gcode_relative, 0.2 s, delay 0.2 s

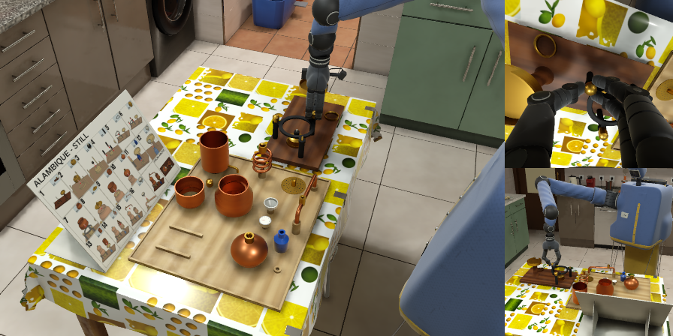R 750 -275 110, 0 0 -100, -59 81 0, 8, tips 0 -16 177, 15 15 178, -15 14 178. Base. Camera -27 792 1046, 52 -53 -67, -71 -71 0

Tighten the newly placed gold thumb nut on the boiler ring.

G91 G1 X-1.2 Y0.2 Z0.1 A0.0 B0.0 C-15.5 S0.0
